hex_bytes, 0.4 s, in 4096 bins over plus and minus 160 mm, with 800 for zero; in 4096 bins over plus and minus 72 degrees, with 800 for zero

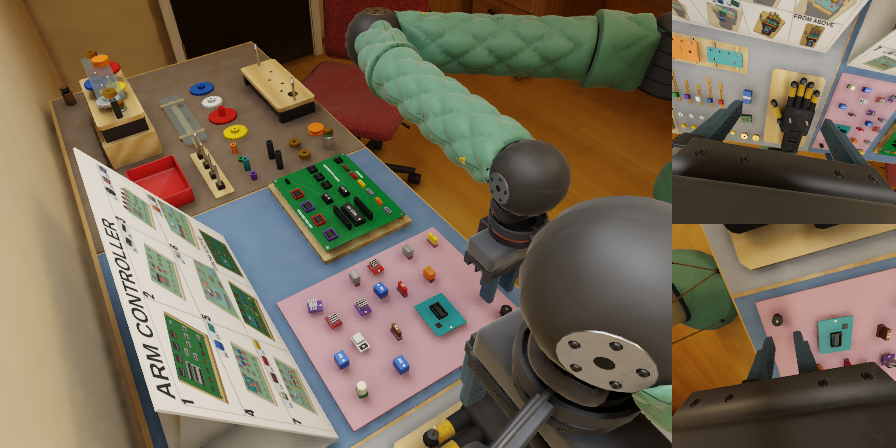R 201 581 434, 0 100 0, -87 0 -50, 27. L 120 395 135, 0 100 0, -46 0 89, 110. Camera 628, -4 71 71, 100 6 0

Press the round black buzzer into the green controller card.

8D67D7854800800800C1C7FE7F9800800800800000
